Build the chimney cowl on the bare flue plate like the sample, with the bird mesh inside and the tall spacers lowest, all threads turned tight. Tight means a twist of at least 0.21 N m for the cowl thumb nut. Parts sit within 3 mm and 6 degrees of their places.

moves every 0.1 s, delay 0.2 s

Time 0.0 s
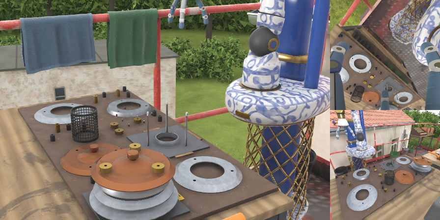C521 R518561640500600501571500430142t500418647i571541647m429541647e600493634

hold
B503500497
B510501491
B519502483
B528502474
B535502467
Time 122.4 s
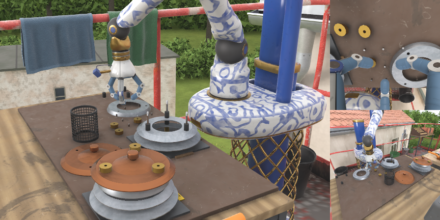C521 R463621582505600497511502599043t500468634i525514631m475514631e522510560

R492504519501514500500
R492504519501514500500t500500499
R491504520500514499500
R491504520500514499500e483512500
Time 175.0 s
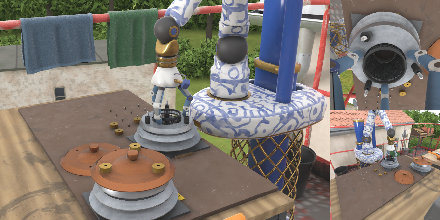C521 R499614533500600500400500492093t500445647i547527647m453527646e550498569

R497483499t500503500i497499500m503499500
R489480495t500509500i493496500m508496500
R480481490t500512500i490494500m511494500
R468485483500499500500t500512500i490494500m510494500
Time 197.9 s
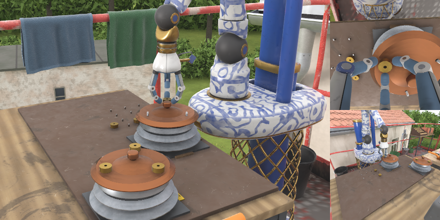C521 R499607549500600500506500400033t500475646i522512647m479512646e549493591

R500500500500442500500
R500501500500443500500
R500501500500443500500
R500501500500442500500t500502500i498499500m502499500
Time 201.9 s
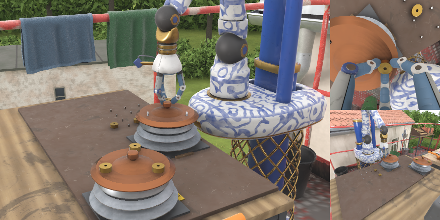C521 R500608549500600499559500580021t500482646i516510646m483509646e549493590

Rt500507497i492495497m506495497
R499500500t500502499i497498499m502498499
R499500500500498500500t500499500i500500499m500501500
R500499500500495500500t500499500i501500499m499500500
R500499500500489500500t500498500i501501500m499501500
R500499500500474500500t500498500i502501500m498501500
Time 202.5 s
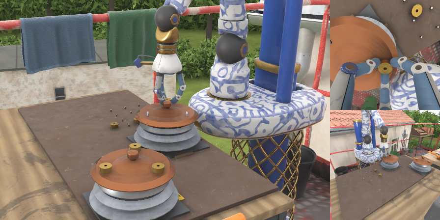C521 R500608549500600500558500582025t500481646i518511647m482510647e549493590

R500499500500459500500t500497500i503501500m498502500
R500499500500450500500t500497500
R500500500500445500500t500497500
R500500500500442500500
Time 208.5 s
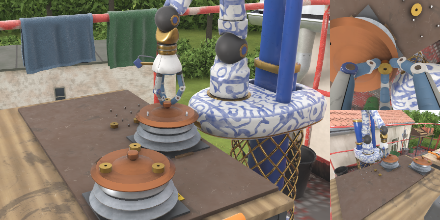C521 R500608549500600499561500580021t500482646i516509646m484509646e548493590

R500499500500498500500t500502499i497499499m503498499
R500500500500497500500t500500499i501500500m500501500
R501499500500495500500t500499500m500501500
R501499500500490500500t500498500i501501500m499501500
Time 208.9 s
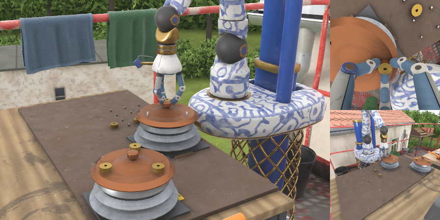C521 R500608549500600499559500581023t500481646i517510646m482510647e548493590

R500499500500475500500t500498500i502501500m498501500
R500498500500459500500t500497499i503501499m497501499
R500499500500449500500t500498500
R500500501500444500500i502501500m498501500
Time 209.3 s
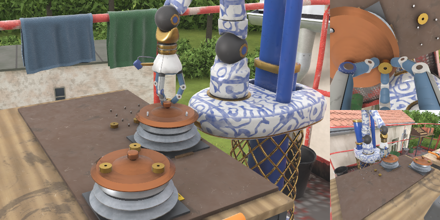C521 R500608549500600499541500591027t500479646i518511646m481511647e549493590

R500500500500443500500t500499500
R500499500500443500500t500499501
R500499500500442500500
R500500500500442500500m500501500
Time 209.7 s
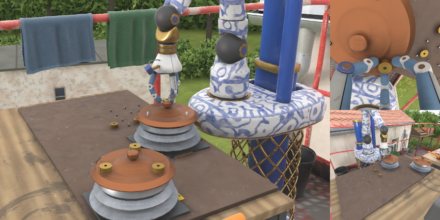C521 R500608549500600500460500592032t500477646i521512646m479512647e549493590

R500500500500442500500t500499500
R500500500500442500500
R500500500499442500500
R500500500500442500500
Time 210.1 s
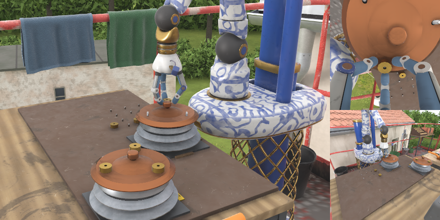C521 R500608549500600500404500527033t500476647i521512646m479512647e549493590

R500500500500442500500
R500500500500442500500
R500499501500442500500
R500499500500442500500
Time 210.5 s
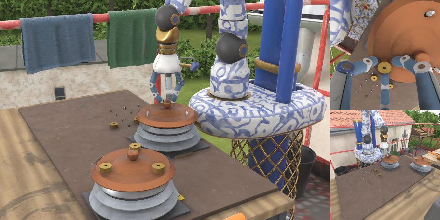C521 R500608549500600500426500433033t500475647i521512646m479513647e549493591

R500500500500442500500
R500500500500442500500
R500500500500442500500
R500500500500442501500
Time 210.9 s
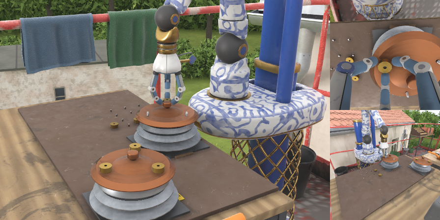C521 R500608549501600500506500400033t500475647i521512646m479513647e549493591

R500500500500442501500
R500501500500442500500
R500501500500442500500
R500501500500442500500t500503500i498499501m503498500
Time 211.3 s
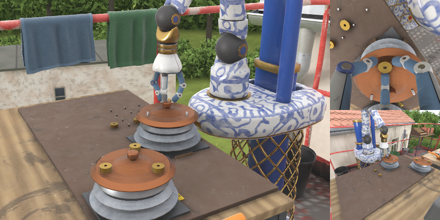C521 R500608549500600500582500442033t500475647i521512646m479513647e549493591

R500500500500442500500t500505500i497498501m504497500
R500500500500446500500t500505500i496498500m504497500
R500500500500467500500t500505500i495497500m505497500
R500500500500489500500t500505500i495497500m505497500
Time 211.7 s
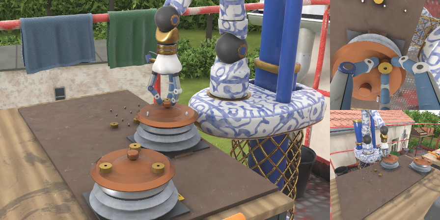C521 R500608549501600500599499517029t500477647i520511647m481511647e548493590

Rt500502499i497498498m504499498
R500500501500504500500t500507496i490494494m510495494
R500500501500525500500t500512494i485491491m516492491
R500499500500547500500t500513494i484490491m517491491
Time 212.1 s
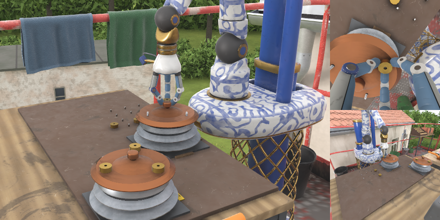C521 R500608549501600500589499545023t500481647i517510648m483509648e548493590

R500499500500556500500i484491491
R500499500500558500500
R500499501500559500500
R500499501500558500500m515492492
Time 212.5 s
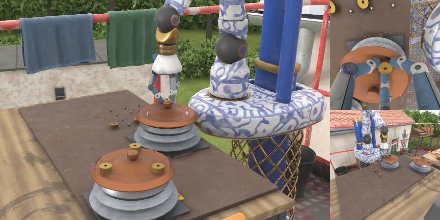C521 R500609549501600500597499476021t500482646i517509646m484508646e548493590

R500499500500558500500
R500499500500558500500
R501499500500558500500
R501499500500558500500
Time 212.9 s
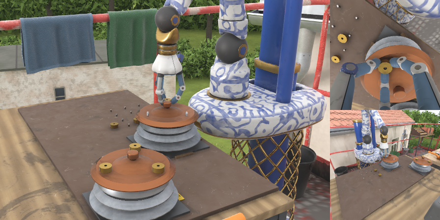C521 R500609549500600500542500409021t500482646i517509646m484509646e548493590

R500499500500558499500
R500499500500558499500
R500499500500558500500
R501499499500558500500
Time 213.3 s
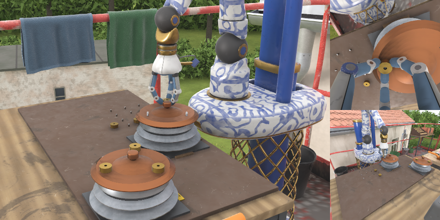C521 R500609549501600500456500410021t500482646i517509646m484508646e548493590

R500499499500558500500
R500499499500558500500
R500499499500558500500
R500499499500558500500
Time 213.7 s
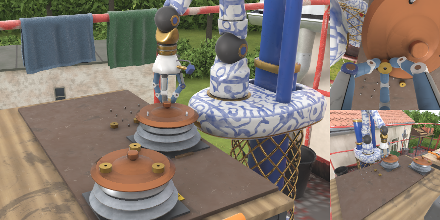C521 R500609550501600500405501468021t500481646i517509646m484508646e548493590

R500499499500558500500
R500499499500558501500
R500499500500558501500
R499499500499558500500
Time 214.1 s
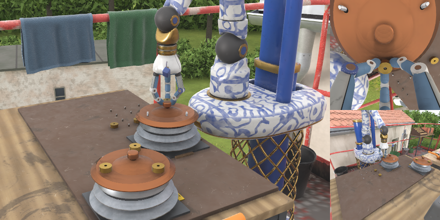C521 R500609549501600500415501553021t500482646i516509646m484508646e548493590

R499499499499559500500
R499499500500558500500
R499499500500558500500
R500499500500554500500
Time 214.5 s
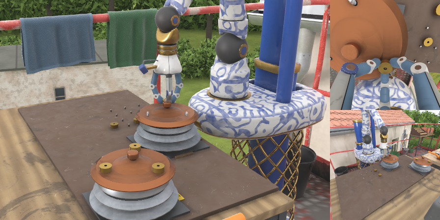C521 R500609549500600499500501600021t500482646i517509646m484509646e548493590

R500499500500533500500
R499499500501511500500
hold
R500499500500500500500
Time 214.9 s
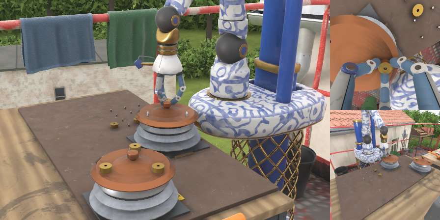C521 R500609549500600499558501581021t500482646i517509646m484509646e548493590

Rt500509496i488493494m512494494
R500499500500499500500t500503498i496498498m504498498
R500499500500497500500t500499500i500501500m499500500
R499499501500495500500t500499500i501501500m499501500
R500499501500490500500t500498500i501501500m499501500
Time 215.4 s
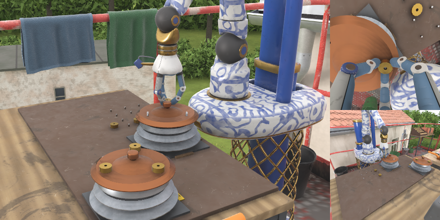C521 R500609549500600500559500581023t500481646i517510646m483509646e548493590

R500499500500474500500t500498500i502501500m499501500
R500499500500459500500t500496500i503501500m497502500
R500499500500450500500t500497500
R500499500500444500500
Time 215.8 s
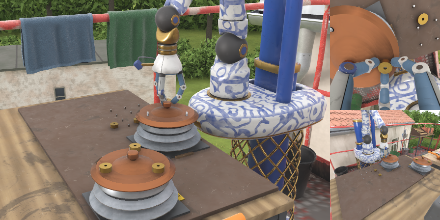C521 R500608549500600500540500592027t500479646i519511647m481510647e548493590

R500500500500442500500
R500500500500442500500
R500500500500442500500t500499500m500501500
R500500500500442500500i501501500
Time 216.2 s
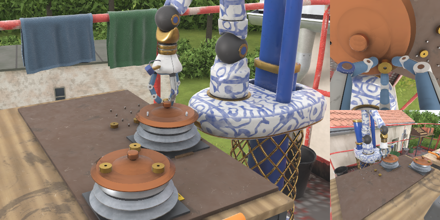C521 R500608549500600500450500586032t500476646i521512647m478512647e548493590

R500500500500442500500
R500500501500442500500
R500500500500443500500
R500500500500442500500
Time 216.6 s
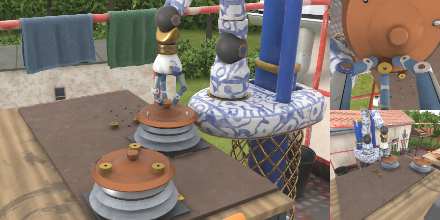C521 R500608549500600500401500515034t500475646i522512647m479512647e548493590

R500500500500442500500
R500500500500442500500
R500500500500442500500
R500500500500442500500
